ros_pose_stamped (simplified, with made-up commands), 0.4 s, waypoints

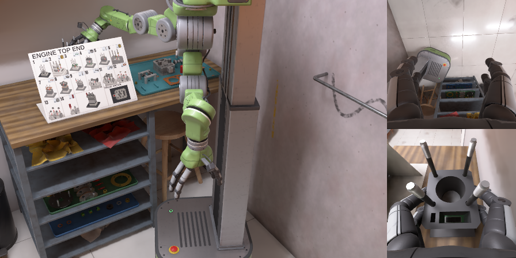R 591 -534 943, 67 38 -64, 50 -87 0, 75, tips 18 -47 146, 18 44 146, -18 45 146, -18 -47 147. L 96 467 925, 0 0 -100, 93 37 0, 126, tips 18 74 147, 18 -74 147, -18 -74 147, -18 74 147. Base. Camera 225 1472 1782, -10 -84 -54, -99 10 2
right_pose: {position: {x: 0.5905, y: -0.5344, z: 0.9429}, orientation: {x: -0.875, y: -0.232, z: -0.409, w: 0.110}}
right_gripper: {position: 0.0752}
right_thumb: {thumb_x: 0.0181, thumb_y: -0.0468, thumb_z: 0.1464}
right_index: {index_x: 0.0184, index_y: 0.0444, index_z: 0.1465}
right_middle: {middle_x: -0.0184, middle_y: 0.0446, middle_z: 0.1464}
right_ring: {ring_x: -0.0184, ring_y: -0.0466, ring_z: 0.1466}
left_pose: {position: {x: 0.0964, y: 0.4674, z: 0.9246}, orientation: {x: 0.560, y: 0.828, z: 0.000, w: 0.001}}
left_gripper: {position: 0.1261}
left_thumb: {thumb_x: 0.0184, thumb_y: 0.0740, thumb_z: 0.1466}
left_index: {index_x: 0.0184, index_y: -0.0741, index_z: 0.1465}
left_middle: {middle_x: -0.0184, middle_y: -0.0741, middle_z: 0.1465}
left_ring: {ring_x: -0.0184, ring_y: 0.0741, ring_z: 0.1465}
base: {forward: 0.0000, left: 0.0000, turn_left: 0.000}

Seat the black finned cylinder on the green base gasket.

right_pose: {position: {x: 0.5900, y: -0.5348, z: 0.9165}, orientation: {x: -0.875, y: -0.232, z: -0.410, w: 0.110}}
right_gripper: {position: 0.0602}
right_thumb: {thumb_x: 0.0184, thumb_y: -0.0149, thumb_z: 0.1405}
right_index: {index_x: 0.0184, index_y: -0.0028, index_z: 0.1326}
right_middle: {middle_x: -0.0184, middle_y: -0.0021, middle_z: 0.1325}
right_ring: {ring_x: -0.0184, ring_y: 0.0012, ring_z: 0.1335}
left_pose: {position: {x: 0.0959, y: 0.4678, z: 0.9244}, orientation: {x: 0.560, y: 0.828, z: 0.000, w: 0.001}}
base: {forward: 0.0000, left: 0.0001, turn_left: 0.000}
